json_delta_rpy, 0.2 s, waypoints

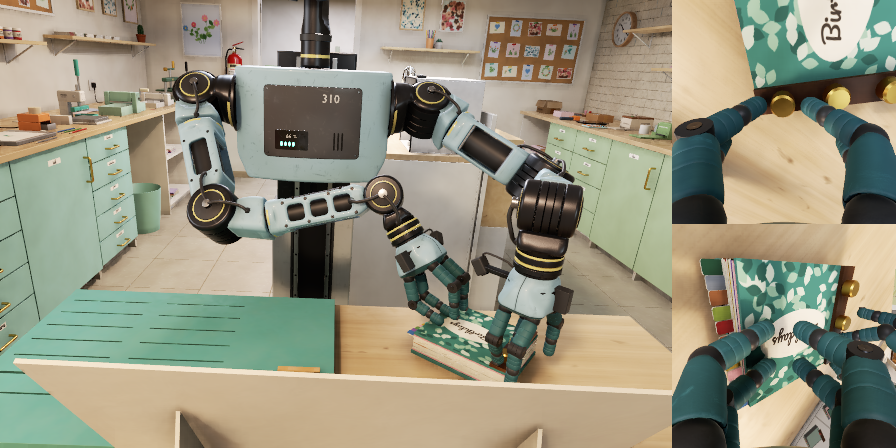R 390 248 59, 39 51 -76, 47 61 64, 14, tips 19 -15 131, 19 15 131, -19 15 131, -19 -15 131. L 511 318 58, 0 0 -100, -66 75 0, 27, tips 18 21 131, 19 -22 131, -19 -56 131, -19 56 131. Base. Camera 1062 40 441, -94 2 -33, 0 100 4

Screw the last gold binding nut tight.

{"right": {"position": {"x": 2.1, "y": -0.5, "z": -11.4}, "rotation": {"roll": -0.5, "pitch": 0.2, "yaw": -0.2}, "grip": 0.25, "thumb": {"thumb_x": 0.0, "thumb_y": -14.0, "thumb_z": 3.0}, "index": {"index_x": 0.0, "index_y": -0.5, "index_z": -0.1}, "middle": {"middle_x": 0.0, "middle_y": -0.9, "middle_z": -0.1}, "ring": {"ring_x": 0.0, "ring_y": -20.8, "ring_z": 3.3}}, "left": {"position": {"x": 0.9, "y": 0.8, "z": -0.8}, "rotation": {"roll": 0.0, "pitch": 0.1, "yaw": 1.6}, "thumb": {"thumb_x": 0.0, "thumb_y": 0.5, "thumb_z": -0.1}, "index": {"index_x": 0.0, "index_y": -0.2, "index_z": -0.3}, "middle": {"middle_x": 0.0, "middle_y": -0.5, "middle_z": -0.1}, "ring": {"ring_x": 0.0, "ring_y": 0.2, "ring_z": -0.1}}, "base": {"forward": 0.1, "left": 0.1, "turn_left": 0.0}}
